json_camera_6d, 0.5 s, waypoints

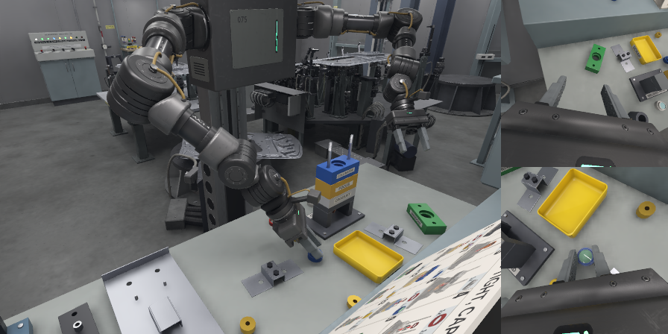R 156 192 714, 63 72 29, -11 45 -89, 28. L 505 -60 925, 11 94 -31, -99 8 -11, 66. Base. Camera 528, -2 -89 -45
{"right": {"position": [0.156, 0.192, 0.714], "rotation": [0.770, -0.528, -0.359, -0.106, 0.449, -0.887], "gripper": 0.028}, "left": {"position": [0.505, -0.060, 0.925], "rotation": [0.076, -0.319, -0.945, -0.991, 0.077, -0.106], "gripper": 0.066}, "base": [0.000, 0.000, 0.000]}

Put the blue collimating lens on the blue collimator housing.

{"right": {"position": [0.240, 0.028, 0.670], "rotation": [0.748, -0.654, -0.112, 0.245, 0.430, -0.869], "gripper": 0.019}, "left": {"position": [0.505, -0.060, 0.925], "rotation": [0.076, -0.320, -0.944, -0.991, 0.077, -0.106], "gripper": 0.066}, "base": [0.000, 0.000, 0.000]}
